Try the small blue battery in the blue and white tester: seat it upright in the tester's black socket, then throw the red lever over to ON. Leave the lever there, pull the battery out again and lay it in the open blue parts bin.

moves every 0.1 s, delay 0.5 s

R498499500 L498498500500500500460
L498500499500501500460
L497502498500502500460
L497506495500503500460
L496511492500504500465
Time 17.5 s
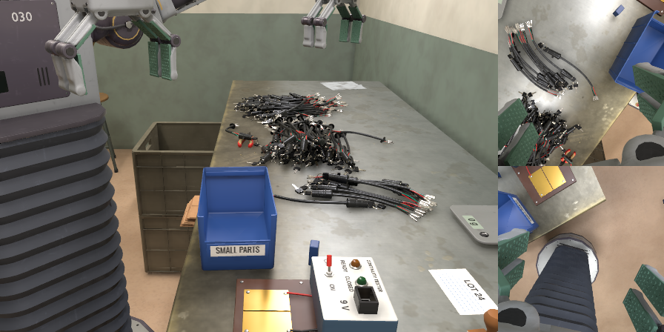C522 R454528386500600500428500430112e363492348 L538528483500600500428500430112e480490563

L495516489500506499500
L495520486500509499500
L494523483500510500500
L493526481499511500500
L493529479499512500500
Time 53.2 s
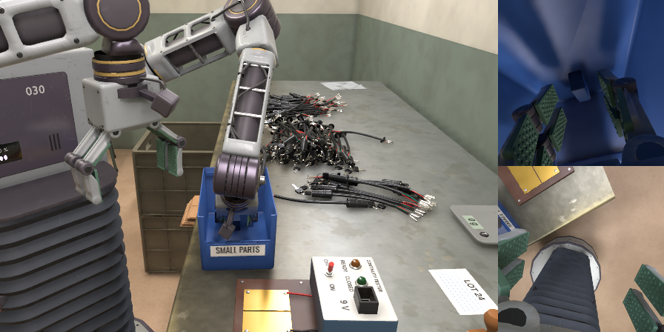C522 R454563386500600500428500430112e363526348 L487616460496572569400500495050e495516503

L501472497494500499500
L502471496493500499500
L502470496493500499500
L502470496492500499500
L503471497491499499500
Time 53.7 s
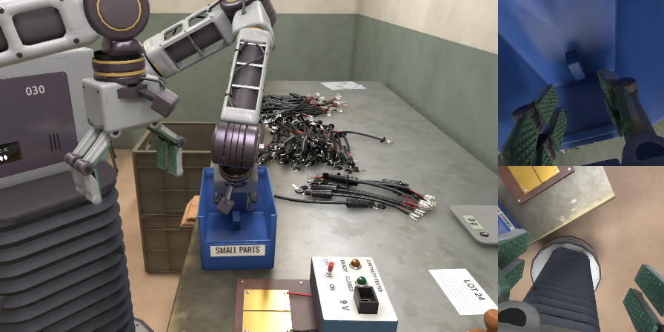C522 R454563386500600500428500430112e363527348 L487604459497577564400500495050e493511511

L504471497490499499500
L504471497489499499500
L504471497489498499500
L505473498489498499500e498507520
L505475498489499499500e499509519
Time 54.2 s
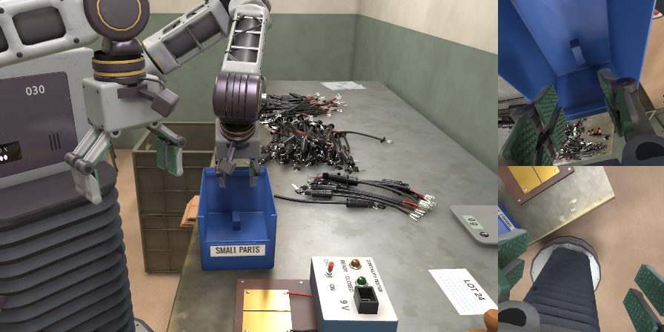C522 R454563386500600500428500430112e363527348 L489589457498585553400501495049e489507522

L505477498490499499500
L504480498491499499500
L503482499492499499500
L501488499495499500500
L500495500498499500500
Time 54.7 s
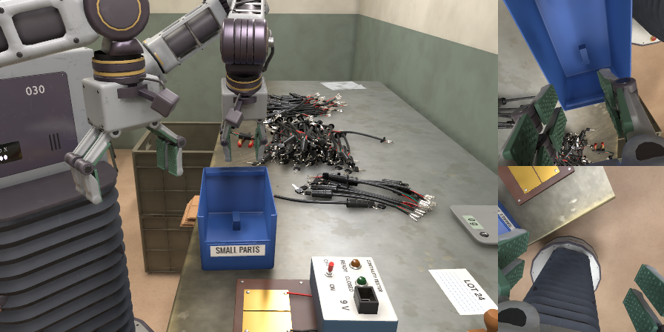C522 R454563386500600500428500430112e363527348 L492574455498594533400501491050e487509536

hold
L498499500
hold
hold
hold
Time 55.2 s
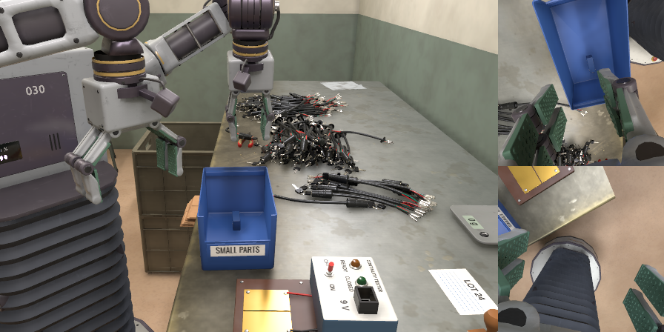C522 R454563386500600500428500430112e363527348 L495564454499598518401501490050e486512544

hold
hold
hold
hold
hold
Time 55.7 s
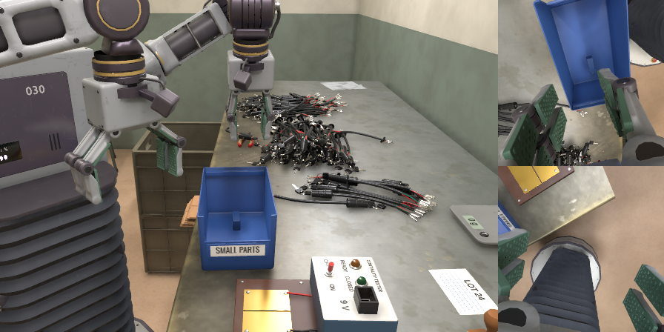C522 R454563386500600500428500430112e363527348 L495564454499598517401501489050e486512545

hold
hold
hold
hold
hold
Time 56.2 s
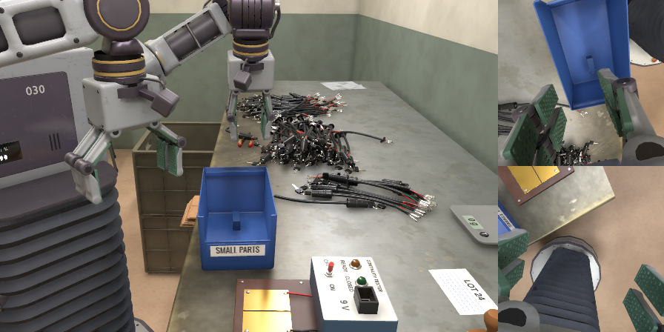C522 R454563386500600500428500430112e363527348 L495564454499598517401501489050e486512545

done
